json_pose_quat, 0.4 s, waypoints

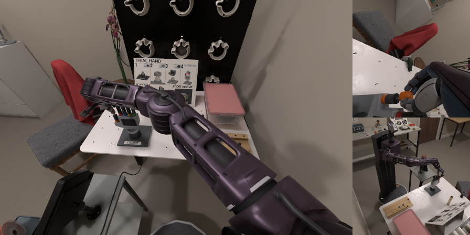R 633 167 203, 16 -25 -95, 83 56 0, 14, tips 12 24 104, 18 49 106, 3 51 105, -10 44 102, -23 46 92. Base. Head -14 46. Camera 130 -19 613, 68 -16 -72, -24 -97 0
{"arm": {"position": [0.633, 0.167, 0.203], "rotation": [0.133, 0.466, 0.872, -0.073], "gripper": 0.014, "thumb": [0.012, 0.024, 0.104], "index": [0.018, 0.049, 0.106], "middle": [0.003, 0.051, 0.105], "ring": [-0.010, 0.044, 0.102], "little": [-0.023, 0.046, 0.092]}, "base": [0.000, 0.000, 0.000], "head": [-0.239, 0.800]}

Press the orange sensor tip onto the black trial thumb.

{"arm": {"position": [0.633, 0.166, 0.199], "rotation": [0.134, 0.466, 0.872, -0.072], "gripper": 0.000, "thumb": [0.013, 0.031, 0.102], "index": [0.017, 0.044, 0.104], "middle": [0.003, 0.050, 0.104]}}
